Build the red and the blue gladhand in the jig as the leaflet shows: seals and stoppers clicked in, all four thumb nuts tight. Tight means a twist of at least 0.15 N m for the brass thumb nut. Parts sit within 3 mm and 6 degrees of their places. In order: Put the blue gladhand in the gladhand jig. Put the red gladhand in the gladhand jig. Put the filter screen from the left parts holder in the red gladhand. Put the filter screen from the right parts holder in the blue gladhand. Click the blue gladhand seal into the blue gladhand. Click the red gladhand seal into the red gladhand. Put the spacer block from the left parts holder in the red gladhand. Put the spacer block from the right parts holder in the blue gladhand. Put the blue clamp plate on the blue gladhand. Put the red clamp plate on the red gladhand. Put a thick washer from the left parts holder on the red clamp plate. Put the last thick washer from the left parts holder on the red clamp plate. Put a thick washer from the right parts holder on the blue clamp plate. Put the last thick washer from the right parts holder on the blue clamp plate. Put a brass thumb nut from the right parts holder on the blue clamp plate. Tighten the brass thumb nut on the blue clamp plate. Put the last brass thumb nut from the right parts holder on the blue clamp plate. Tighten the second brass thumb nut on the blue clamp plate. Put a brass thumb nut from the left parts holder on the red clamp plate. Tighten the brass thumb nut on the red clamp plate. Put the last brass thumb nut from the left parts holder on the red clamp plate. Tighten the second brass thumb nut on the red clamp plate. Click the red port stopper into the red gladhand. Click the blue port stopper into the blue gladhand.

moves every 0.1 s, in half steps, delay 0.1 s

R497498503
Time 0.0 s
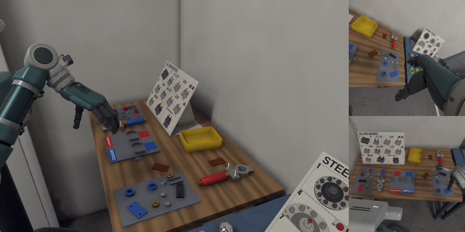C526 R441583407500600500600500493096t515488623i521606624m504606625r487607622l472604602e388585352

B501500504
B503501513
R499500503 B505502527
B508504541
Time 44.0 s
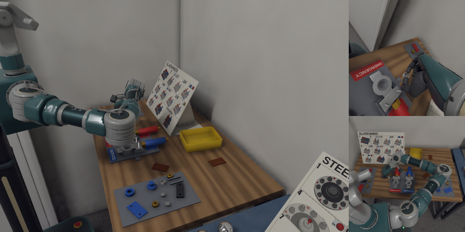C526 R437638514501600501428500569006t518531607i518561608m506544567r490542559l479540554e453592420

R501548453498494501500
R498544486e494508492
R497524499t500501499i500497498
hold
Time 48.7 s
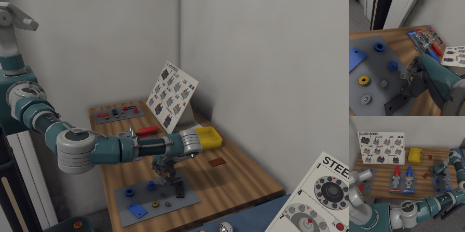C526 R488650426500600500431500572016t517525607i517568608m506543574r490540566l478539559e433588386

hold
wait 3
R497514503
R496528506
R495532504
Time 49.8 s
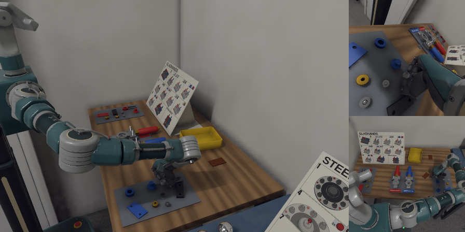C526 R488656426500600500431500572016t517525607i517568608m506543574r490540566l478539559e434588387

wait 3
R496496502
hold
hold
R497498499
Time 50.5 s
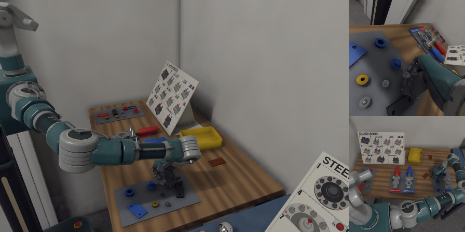C526 R488656426500600500431500572016t517525607i517568608m506543574r490540566l478539559e434588387

hold
hold
Rt501505499i501495500
hold
Ri500495500
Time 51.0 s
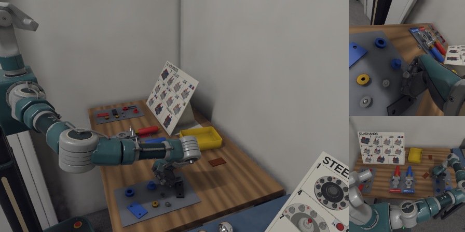C526 R488656426500600500431500572011t518528606i518565608m506543574r490540566l478539559e434588387

Rt500502500i500495500
Ri501495500
Rt500502500i501495500
Rt500499500i500499500
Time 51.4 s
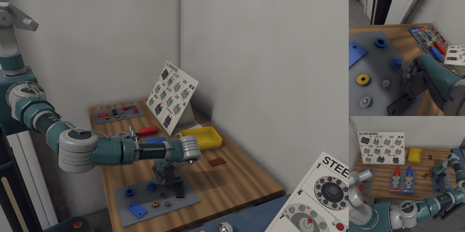C526 R488656426500600500431500572007t518530606i518561608m506543574r490540566l478539559e434588387

Rt500502499i500498498m500500498r500500498l501500499
Rm500500497r500500497l501500497
R496496502t500504499i500497499m500500497
R494480505t500502499m500500497r500500497l500500498
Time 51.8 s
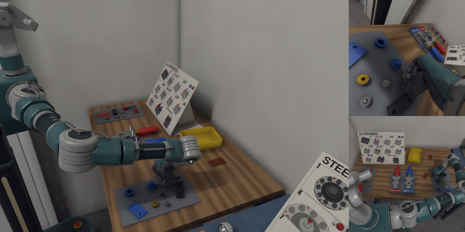C526 R488656426500600500431500572006t518531606i518561608m506543572r490540564l479539557e434588387

R491454509i501496499m500500497r500500497l500500498
R477440526500498500500t500502499i501496498m500500497
R457442551500496500500
R439456574500496500500m500501498r500501498l500501499
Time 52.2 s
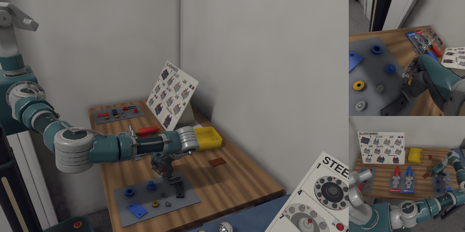C526 R485647429500600500430500572005t518532606i518560608m506543568r490540561l479540555e432587385

R433470584500496500500
R427480586
R427484586500496500500
R428484588
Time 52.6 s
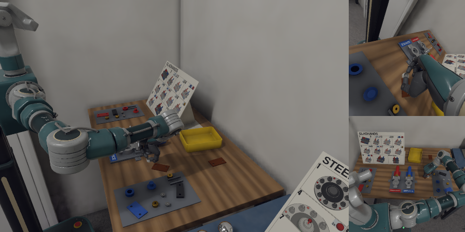C526 R472641446500600500429501570006t518532607i518560608m506544567r490541559l478541554e430585383

R429484590
R428484588503498501500
R427484586503496501500
R432496582
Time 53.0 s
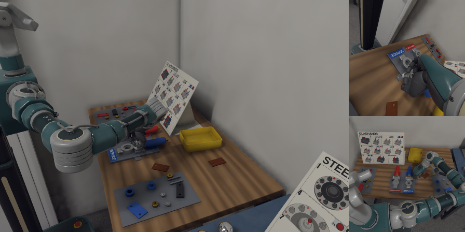C526 R458638463500600500427500569006t518532607i518560608m506544567r490541559l478541554e432586384

R439516577500496500500e528504527
R452536558
R473544532502496499500
R487538510
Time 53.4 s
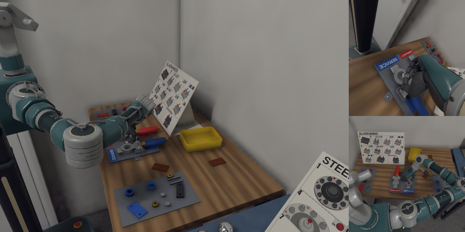C526 R448643477500600499425501567006t518532607i518560608m506544567r490541559l478541554e437587390

R496520502
R498506501500500500500
R498500501
hold
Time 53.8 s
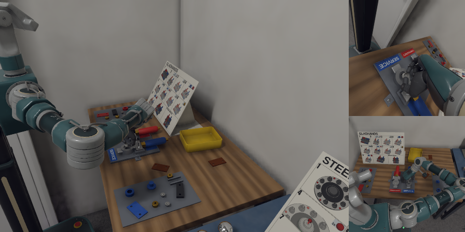C526 R447647477500600500425500566006t518532607i518560608m506544567r490541559l478541554e438588391

hold
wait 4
R496506502
R496514502
R496518502
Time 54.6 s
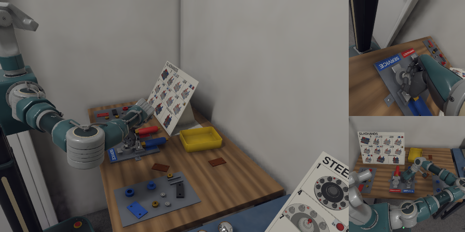C526 R447647477500600500425500566006t518532607i518560608m506544567r490541559l478541554e438588391

R498516501
hold
hold
hold
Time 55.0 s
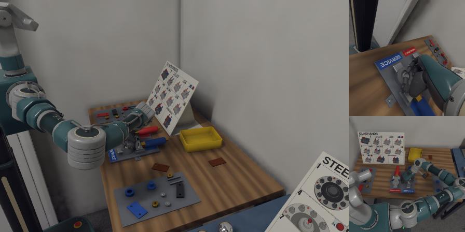C526 R447650477500600500425500566006t518532607i518560608m506544567r490541559l478541554e438589391

R496498502i500497499r500501500
R496496502t500501500i500499500r500501500
R496494502t500499500i500501500r500499500
R497488499t500498500r500499500
R499468494500504500500t500497500i500503500
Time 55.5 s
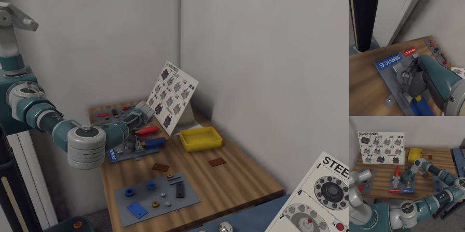C526 R447650477500600500425500566006t518532607i518560608m506544567r490541559l478541554e438589391

R501448482500510500500t499493501i499508499m500499503r500500502l500500502
R505448454500514500500t499495500m500499505l500500503
R511462422500514500500m500500506
R514482401500514500500r500500502
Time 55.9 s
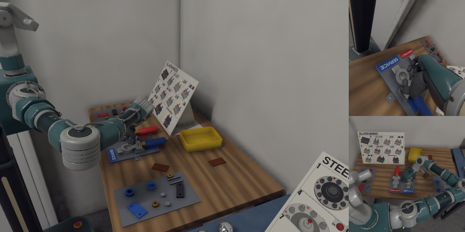C526 R448642473500600500429500570015t517525607i517567607m506543569r490540561l478540556e434587387

R516496396500514500500m500500503l500500502
R516506396500514500500r500500502
R516506396498512501500r500500502
R518506395498512501500r500500502l500499501
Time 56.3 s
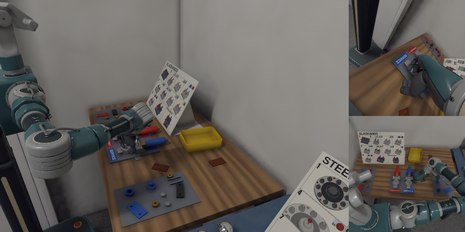C526 R451640453500600501436500577016t517525607i517569607m506543574r490540563l478540558e420582375

R518506395498512501500r500500502l501499501
R516506396500514500500l501499501
R516506396500514500500
R514516401500514500500
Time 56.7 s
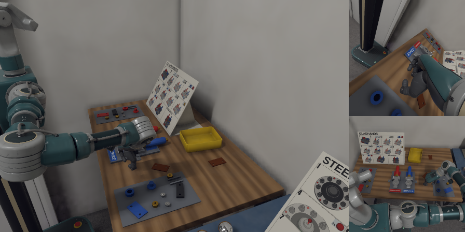C526 R455641432500600500443500582016t517525607i517569607m506543574r491540565l479539559e408578369

R513526413498512501500
R507538444497510499500
R504540474497508499500
R499528494
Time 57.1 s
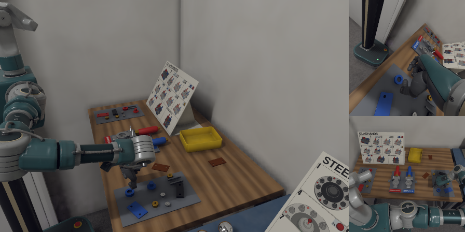C526 R458646414500600501450499587016t517525607i517569607m506543574r491540566l479539560e403576366

hold
hold
hold
hold
hold
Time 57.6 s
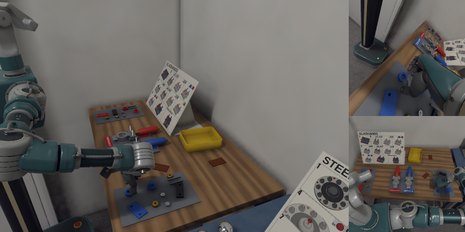C526 R458649414500600500452500588016t517525607i517569607m506543574r491540566l479539560e403576367

hold
hold
hold
R499500503
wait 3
R499510503t499494500i499506500
R499520503
R499528503
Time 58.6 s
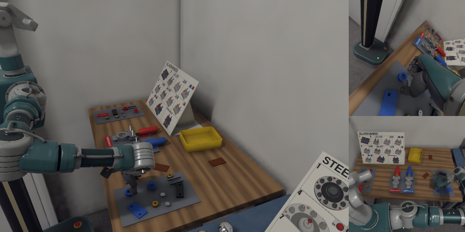C526 R459651414500600500452500588021t517522607i517572607m506543574r491540566l479539560e404576367

R497526503
R497518503
hold
hold
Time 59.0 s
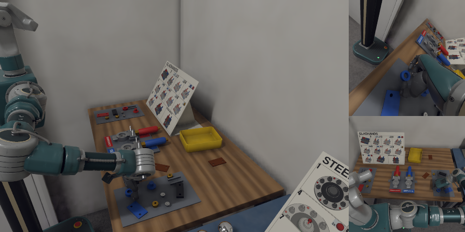C526 R459655414500600500452500588025t516519607i516575607m506543574r491540566l479539560e405577367

hold
Rt501505500i501495500
hold
Ri501495501
Ri500495501
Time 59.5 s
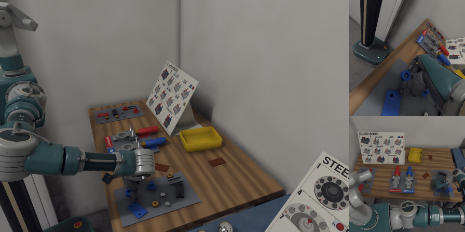C526 R459655414500600500452500588020t517522607i517571607m506543574r491540566l479539560e405577367

Ri500495500
Rt500502500i500494500
Rt499500499i500498499
Rt500502499i501497498m500500498r500500499l500500498
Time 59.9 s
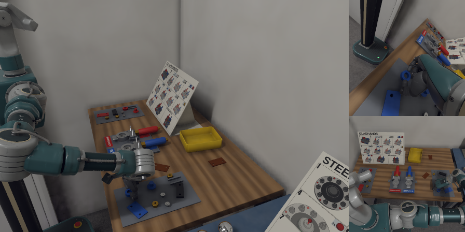C526 R459655414500600500452500588016t517524607i517566608m506543574r491540566l479539560e405577367

Rt500503499m500500497r500500497
R498496501t501505499i501496499m500500497l500500497
R497482503m500500497r500500497
R496456511m500500497r499500497l501500498e489506494
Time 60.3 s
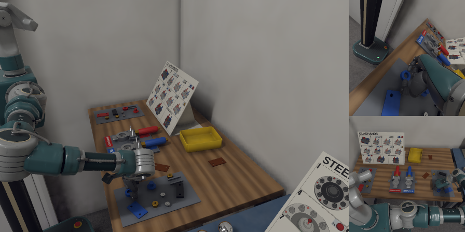C526 R459655414500600500452500588015t517525607i518566608m506543571r491540563l479539557e405577367

R493440532i501494497m500500497l501501498e492504497
R487442563m500500497r500500497l501501498e503504501
R480458591
R481470606m500500497r500501497l500500498
